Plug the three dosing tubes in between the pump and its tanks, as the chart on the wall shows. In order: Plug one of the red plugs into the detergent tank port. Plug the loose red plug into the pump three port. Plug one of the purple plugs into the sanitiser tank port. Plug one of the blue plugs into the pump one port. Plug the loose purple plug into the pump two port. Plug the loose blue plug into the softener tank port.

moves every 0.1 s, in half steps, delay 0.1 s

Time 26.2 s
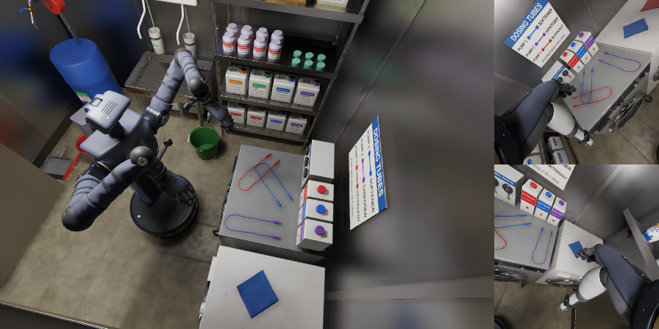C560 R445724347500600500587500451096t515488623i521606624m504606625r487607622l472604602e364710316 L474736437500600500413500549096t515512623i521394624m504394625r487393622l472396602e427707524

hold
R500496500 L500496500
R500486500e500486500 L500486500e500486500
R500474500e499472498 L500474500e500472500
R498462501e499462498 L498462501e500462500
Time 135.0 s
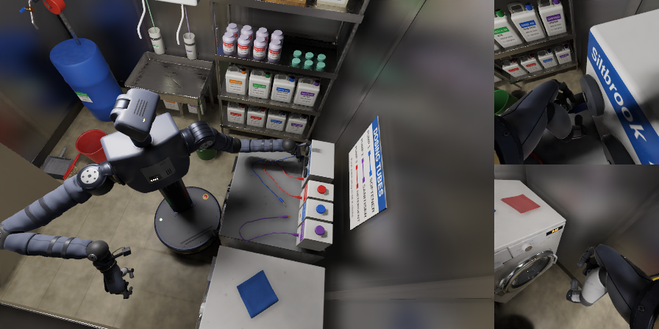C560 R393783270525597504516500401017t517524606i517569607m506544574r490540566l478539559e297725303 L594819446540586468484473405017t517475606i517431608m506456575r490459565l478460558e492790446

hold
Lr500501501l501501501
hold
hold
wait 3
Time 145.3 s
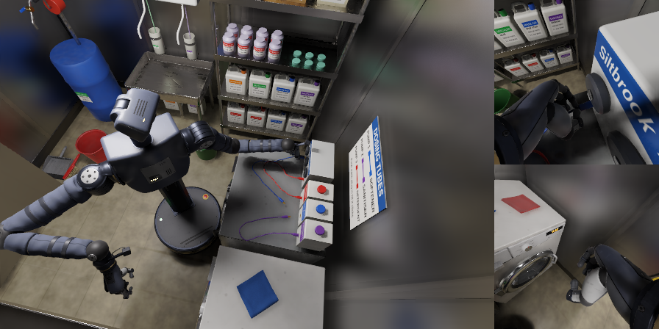C560 R393783270525597504516500401017t517524606i517569607m506544574r490540566l478539559e297725303 L592819446540586469485473405000t518462606i519444608m507457571r490460563l479460557e491791446

L508500500m500500497l500500498
L512500497500500500500m500500497r500500497l500500498
L516498495e512492503
L520498493m500500497r500499497l500499498
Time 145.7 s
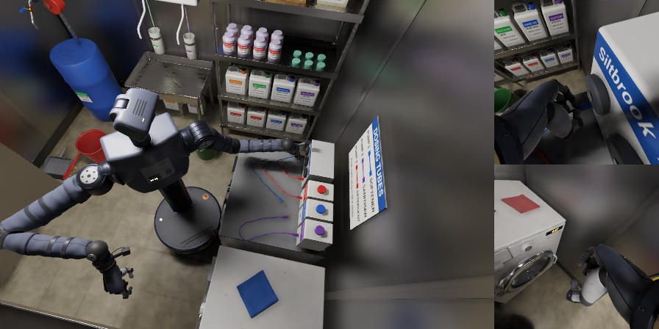C560 R392783270525597504516500401017t517524606i517569607m506544574r490540566l478539559e297725303 L592819446540586469486472405000t517462607i519444608m507457567r490460560l479460554e491791445

L522498493t504476482i505523483m500500497l500499498
L522498493
L522500493m500499498r500499498l500499498
L526500491
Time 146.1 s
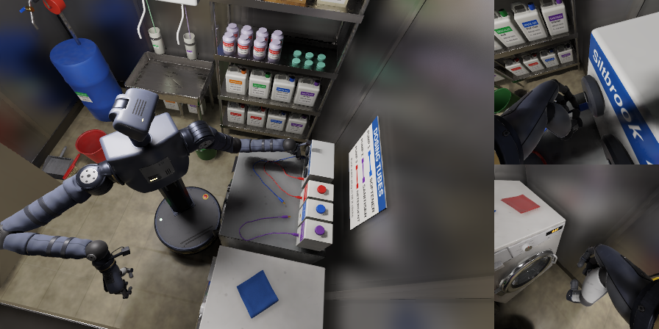C560 R392783270525597504516500401017t517524606i517569607m506544574r490540566l478539559e297725303 L594819446540586469486472405000t516462606i519444608m507456564r490459558l478459552e493790446

R506500500 L530502490
Lr500498499
L530502490
hold
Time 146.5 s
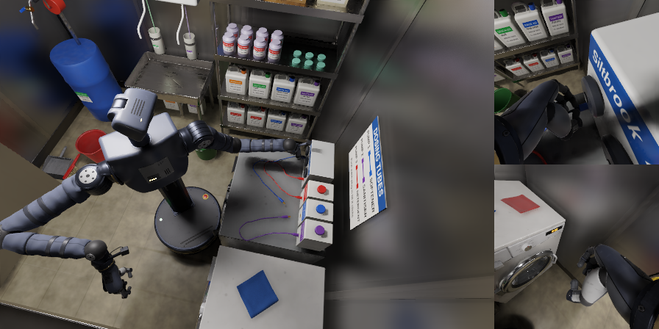C560 R391783270525597504516500401017t517524606i517569607m506544574r490540566l478539559e297725303 L594819446540587469486473405000t516462606i519444608m507456563r490457556l478458551e494789445

hold
R510502497 L520502493
L508502494
L500502496
L494502496
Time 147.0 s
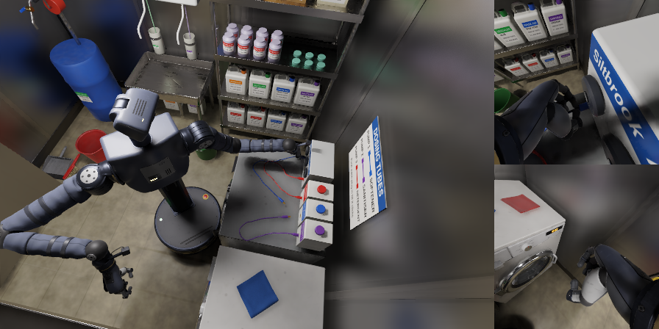C560 R392783270525597504516500401017t517524606i517569607m506544574r490540566l478539559e297725304 L594819445540586469486473405000t516462607i519444608m507456563r490457556l478458551e493790445

R502500498 L494502498
L494502498
hold
Lt505476481i506524481m500499500
L498498500500500500500 B500500500
hold
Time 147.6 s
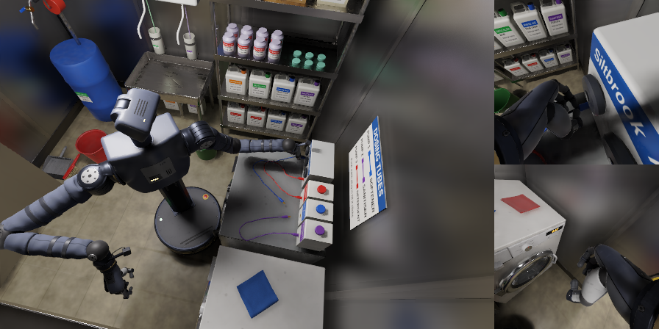C560 R393783270525597504516500401017t517524606i517569607m506544574r490540566l478539559e297725303 L593819445540586469485472405000t517462607i519444608m507455563r490457556l478458551e492790446

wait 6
Lt505475481
Lt504479484i505521484m500501501r499500501l500500501
Lt503491493i502507493m500501505r500502504
L500500500t501508498i499492498m499501508r500503508l501502504
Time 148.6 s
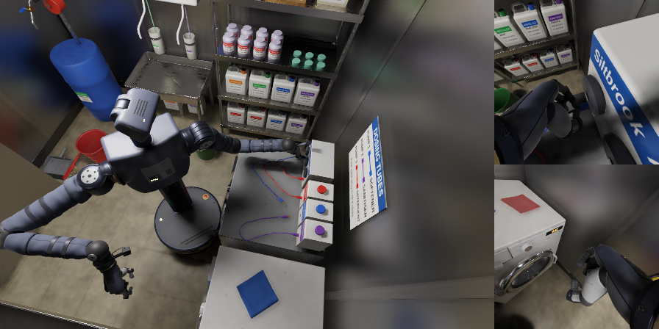C560 R393783270525597504516500401017t517524606i517569607m506544574r490540566l478539559e297725303 L593819445540586469485472405000t516462607i519444608m507455563r490457556l478458551e492790446

Lt500512499i498487499m499499507r500502505l501502507
Lt500515502i498485501r500501503
Lt500510502i499492501m500500502r500500502l500501504
Lt500503500m500500502l500500502
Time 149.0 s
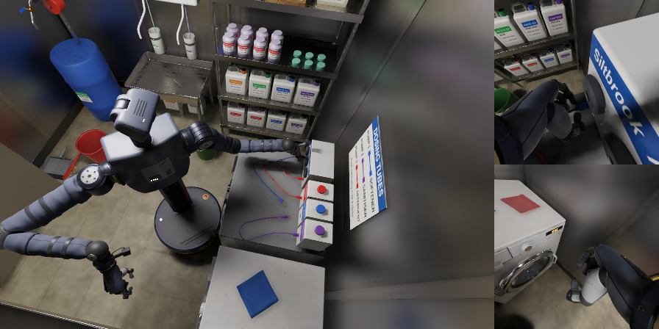C560 R393783270525597504516500401017t517524606i517569607m506544574r490540566l478539559e297725303 L593819445540586469485472405013t517472606i517433607m506455571r490460562l479460557e492790446

Li500501500m500502503r500500502
Lr500500502
Lr500500502
L492490498
L480474497
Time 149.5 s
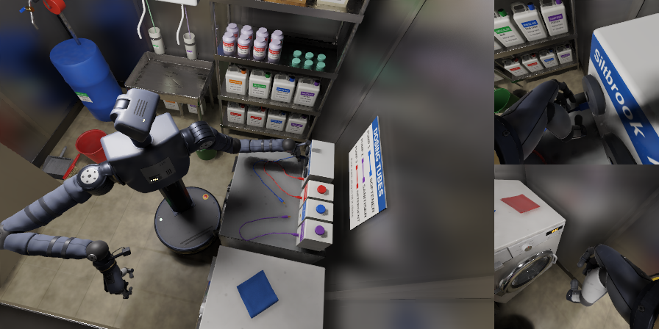C560 R393783270525597504516500401017t517524606i517569607m506544574r490540566l478539559e297725303 L593819445540586469485472405016t517475606i517431608m506457574r490460565l478461559e492790446

L469458484502500500500
L462446464502498500500
L457446438504496500500
L451456415506496502500e501510480
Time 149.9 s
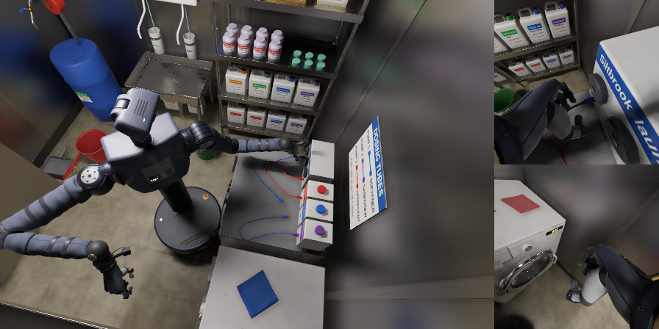C560 R393783270525597504516500401017t517524606i517569607m506544574r490540566l478539559e297725303 L587810442541586470486473405016t517475606i517431608m506457574r490460566l479460559e490791446

L450468401508496502500e506508472
L456474396508494502500e516508461
L464480398508494502500
L471488405508496502500e509518417
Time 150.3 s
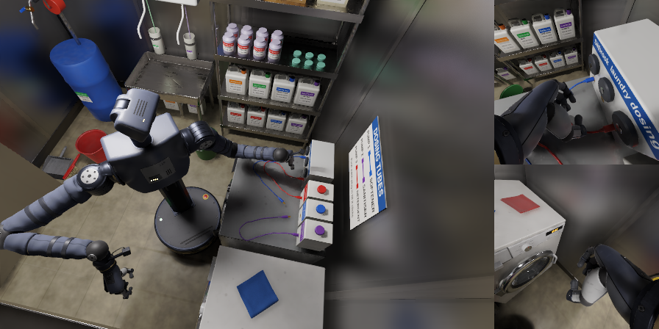C560 R393783270525597504516500401017t517524606i517569607m506544574r490540566l478539559e297725303 L577802421542588477490479403016t517475606i517431608m506457574r490460566l479460559e491793439

L475496407508496502500e485532365
L474500399508494502500e475528345
L474502391508494502500e476512361
L476504391508494500500e478498383
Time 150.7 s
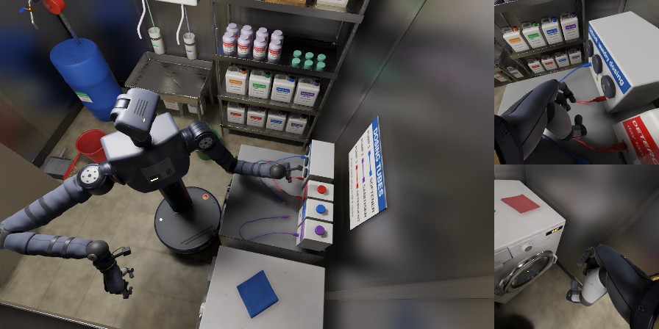C560 R393783270525597504516500401017t517524606i517569607m506544574r490540566l478539559e297725303 L571801401541590484494485401016t517475606i517431608m506457574r490460566l479460559e489799414

L478510393508494500500e476490397
L480522395510494501500e475486409
L482536395510494501500
L484548397508494502500
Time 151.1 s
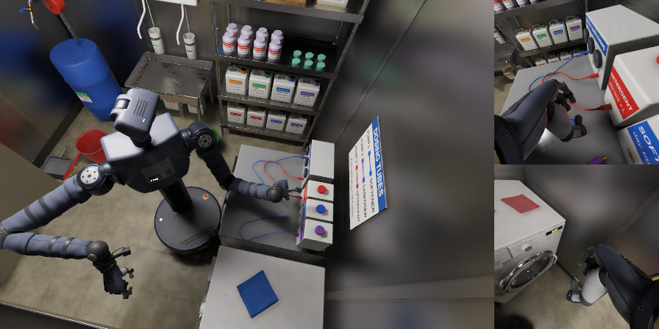C560 R393783270525597504516500401017t517524606i517569607m506544574r490540566l478539559e297725303 L566802380542591491498491400016t517475606i517431608m506457574r490460566l479460559e484797390

L487556407506496502500
L492562430506496500500
L495562454504496500500
L499552476
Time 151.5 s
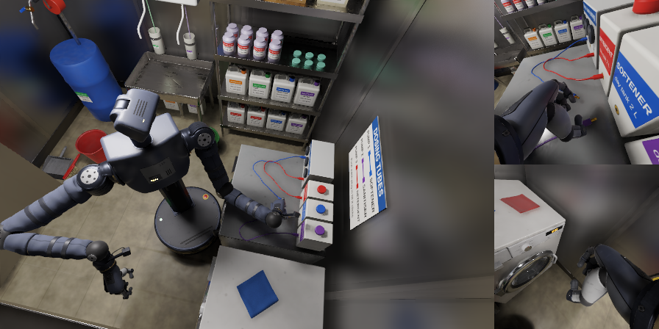C560 R393783269525597504516500401017t517524606i517569607m506544574r490540566l478539559e297725303 L563815357541591500503499400016t517475606i517431608m506457574r490460566l479460559e482793378

L500536492500500500500
L500518498
hold
hold
